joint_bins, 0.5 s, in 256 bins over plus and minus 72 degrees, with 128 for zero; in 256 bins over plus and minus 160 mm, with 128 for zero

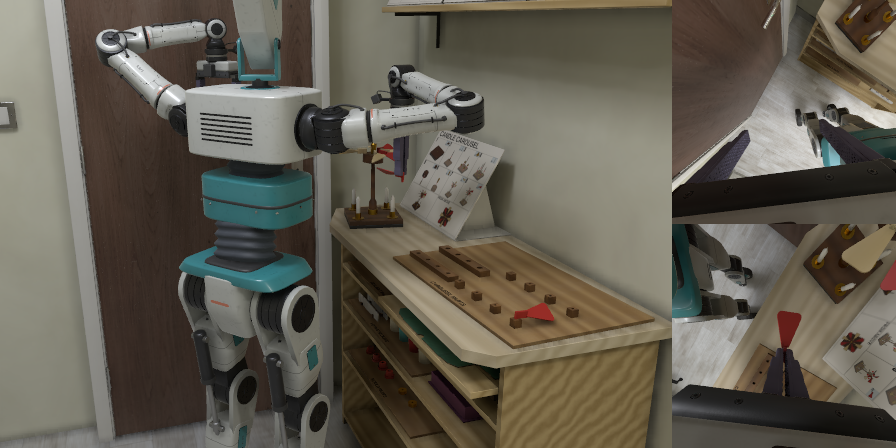R joints 103 61 -84 122 -75 102 -14, 359 -254 1076, -2 -1 -100, 97 -23 -2, 5. L joints 17 124 17 124 137 -97 37, 262 326 1201, 0 0 -100, 0 -100 0, 128. Torso joints 408. Base. Camera -1308 -1155 1492, 79 53 -29, 56 -83 -1

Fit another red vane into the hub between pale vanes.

133 78 128 83 128 130 124 1 128 128 128 128 128 128 128 255 129 128 128 128
